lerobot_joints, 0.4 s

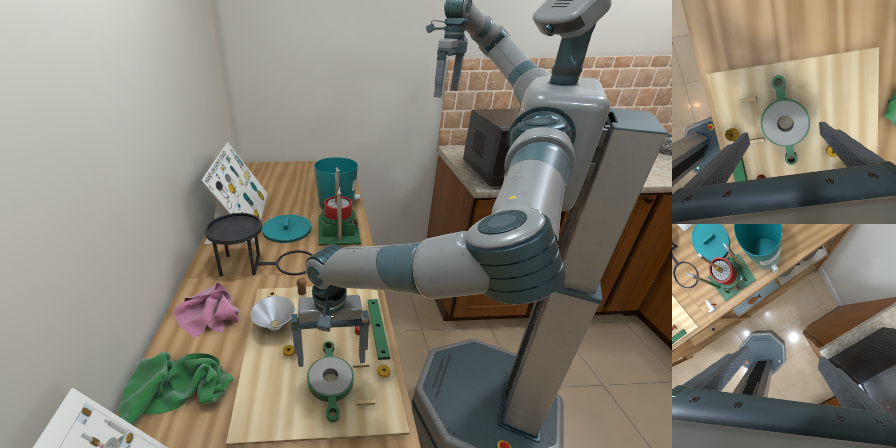R joints 121 55 -79 125 -53 108 -92, 395 -271 515, 0 0 -100, -19 -98 0, 128. L joints 81 93 -108 106 -97 64 -44, 376 627 85, 0 0 -100, 85 52 0, 128. Torso joints 843. Base. Camera 93 1114 771, 41 -76 -51, -88 -47 -1
{"right_j1.pos": 120.7, "right_j2.pos": 55.3, "right_j3.pos": -78.6, "right_j4.pos": 125.1, "right_j5.pos": -53.2, "right_j6.pos": 108.1, "right_j7.pos": -91.5, "right_grip.pos": 100, "left_j1.pos": 81.1, "left_j2.pos": 93.3, "left_j3.pos": -108.2, "left_j4.pos": 105.9, "left_j5.pos": -97.3, "left_j6.pos": 63.9, "left_j7.pos": -44.3, "left_grip.pos": 100, "t1.pos": 843.4, "forward.pos": 0.0, "left.pos": 0.0, "turn_left.pos": 0.0}

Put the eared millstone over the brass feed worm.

{"right_j1.pos": 120.7, "right_j2.pos": 55.3, "right_j3.pos": -78.6, "right_j4.pos": 125.2, "right_j5.pos": -53.2, "right_j6.pos": 108.1, "right_j7.pos": -91.5, "right_grip.pos": 100, "left_j1.pos": 80.1, "left_j2.pos": 92.8, "left_j3.pos": -108.9, "left_j4.pos": 104.2, "left_j5.pos": -97.3, "left_j6.pos": 61.8, "left_j7.pos": -44.8, "left_grip.pos": 100, "t1.pos": 843.4, "forward.pos": 0.1, "left.pos": 0.0, "turn_left.pos": 0.0}
